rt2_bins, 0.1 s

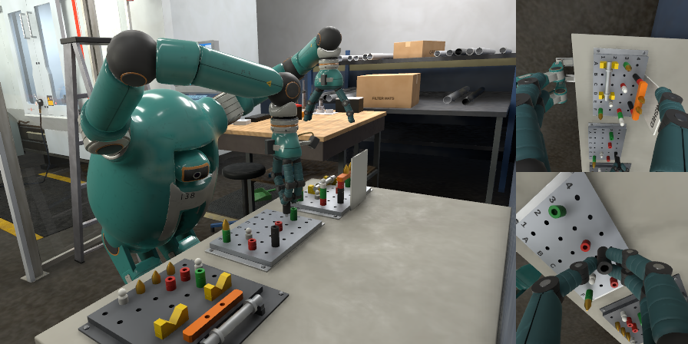R 500 -80 107, 0 -2 -100, 86 -51 1, 9, tips 0 -13 145, 12 13 146, -12 13 147. L 416 333 227, 0 0 -100, 100 -1 0, 126, tips 0 75 145, 12 -74 147, -12 -74 147. Base. Camera 908 -757 390, -56 78 -27, 82 57 -4

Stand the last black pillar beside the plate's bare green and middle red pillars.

0 129 138 120 128 128 128 255 128 128 128 128 128 128 128 128 128 128 128 128 128 128 128 0 128 128 128 128 128 128 128 128 128 128 128 128
